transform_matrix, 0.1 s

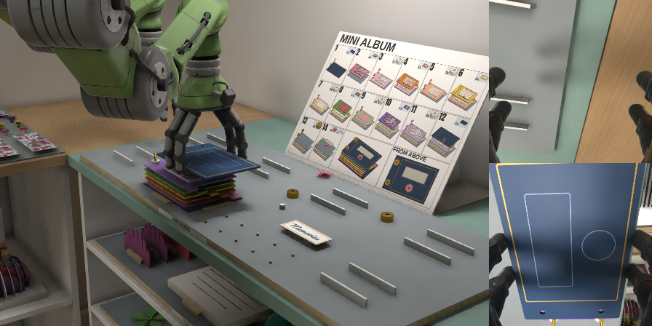R 406 54 891, 1 -3 -100, -100 2 -1, 111, tips 19 -64 148, 18 63 148, -18 63 148, -18 -64 148. L 503 435 887, 0 0 -100, -12 99 0, 122, tips 18 69 147, 18 -69 147, -18 -69 147, -18 69 147. Base. Camera -225 -936 1277, 55 77 -32, 81 -58 1
right matrix: -0.022 -1.000 0.007 0.406 -0.999 0.022 -0.030 0.054 0.029 -0.007 -1.000 0.891; gripper: 0.111; thumb: 0.019 -0.064 0.148; index: 0.018 0.063 0.148; middle: -0.018 0.063 0.148; ring: -0.018 -0.064 0.148
left matrix: -0.993 -0.117 0.001 0.503 -0.117 0.993 -0.001 0.435 -0.001 -0.001 -1.000 0.887; gripper: 0.122; thumb: 0.018 0.069 0.147; index: 0.018 -0.069 0.147; middle: -0.018 -0.069 0.147; ring: -0.018 0.069 0.147
base: 0.000 0.000 0.000

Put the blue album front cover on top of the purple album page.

right matrix: -0.021 -1.000 0.002 0.399 -1.000 0.021 -0.022 0.069 0.022 -0.003 -1.000 0.888; gripper: 0.096; thumb: 0.019 -0.053 0.150; index: 0.018 0.045 0.150; middle: -0.018 0.045 0.151; ring: -0.018 -0.043 0.151
left matrix: -0.993 -0.117 0.002 0.503 -0.117 0.993 -0.001 0.435 -0.002 -0.001 -1.000 0.887; gripper: 0.121; thumb: 0.018 0.069 0.146; index: 0.018 -0.068 0.147; ring: -0.018 0.068 0.147
